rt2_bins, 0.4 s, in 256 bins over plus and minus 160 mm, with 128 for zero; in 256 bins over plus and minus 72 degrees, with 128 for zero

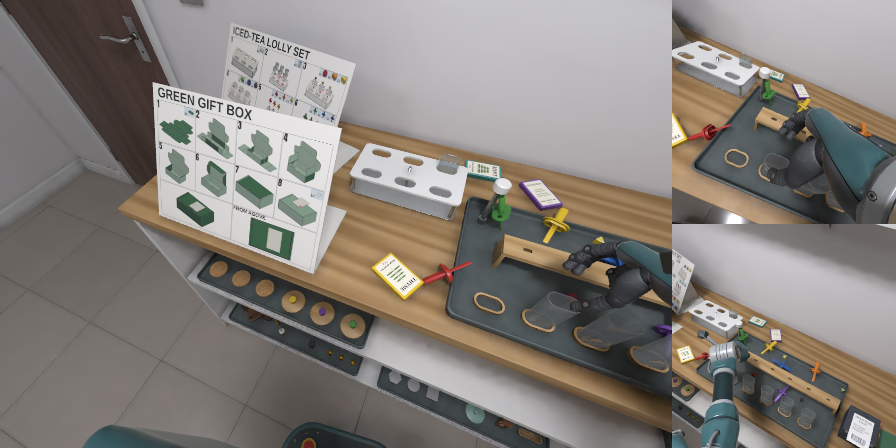R 422 -296 1021, 5 33 -94, 99 -14 0, 55, tips 15 11 125, 24 81 125, 6 82 125, -10 40 66, -21 39 59. Base. Head 15 52. Camera 123 13 1443, 60 16 -79, 25 -97 0

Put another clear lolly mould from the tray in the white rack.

0 124 123 93 128 128 128 107 128 128 128 128 128 128 128 128 128 128 128 128 128 128 128 128 128 128 128 128
